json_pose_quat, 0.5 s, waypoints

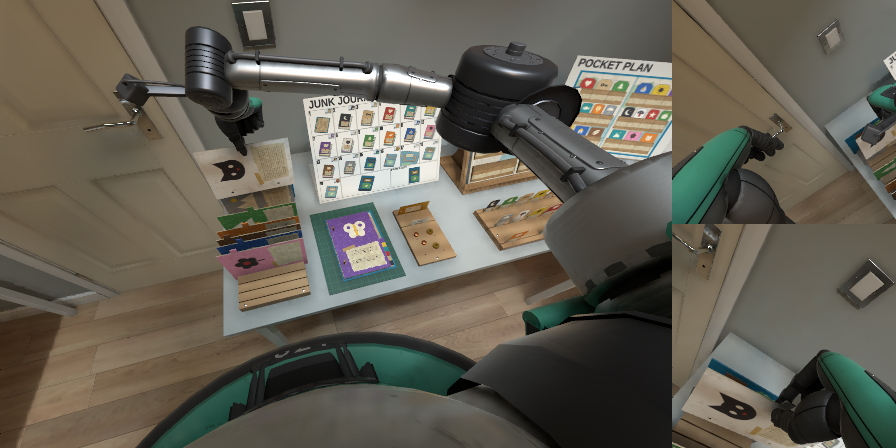R 528 67 255, 4 3 -100, 100 -4 4, 0, tips 15 40 124, 16 52 126, 6 44 65, -10 41 57, -22 40 52. L 407 275 507, 0 0 -100, -100 0 0, 96, tips 15 12 123, 21 -106 124, 4 -106 125, -13 -107 122, -28 -104 102. Base. Head -14 54. Camera 83 -17 578, 54 -14 -83, -25 -97 1
{"right": {"position": [0.528, 0.067, 0.255], "rotation": [0.002, 0.721, 0.693, 0.024], "gripper": 0.000, "thumb": [0.015, 0.040, 0.124], "index": [0.016, 0.052, 0.126], "middle": [0.006, 0.044, 0.065], "ring": [-0.010, 0.041, 0.057], "little": [-0.022, 0.040, 0.052]}, "left": {"position": [0.407, 0.275, 0.507], "rotation": [0.001, 0.707, -0.707, -0.001], "gripper": 0.096, "thumb": [0.015, 0.012, 0.123], "index": [0.021, -0.106, 0.124], "middle": [0.004, -0.106, 0.125], "ring": [-0.013, -0.107, 0.122], "little": [-0.028, -0.104, 0.102]}, "base": [0.000, 0.000, 0.000], "head": [-0.249, 0.947]}

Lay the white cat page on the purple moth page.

{"right": {"position": [0.510, 0.000, 0.247], "rotation": [-0.132, 0.794, 0.593, 0.010], "thumb": [0.016, 0.048, 0.122], "index": [0.018, 0.044, 0.123], "middle": [0.006, 0.045, 0.063], "ring": [-0.010, 0.043, 0.056], "little": [-0.021, 0.041, 0.051]}, "left": {"position": [0.406, 0.274, 0.507], "rotation": [0.000, 0.707, -0.707, -0.001]}}
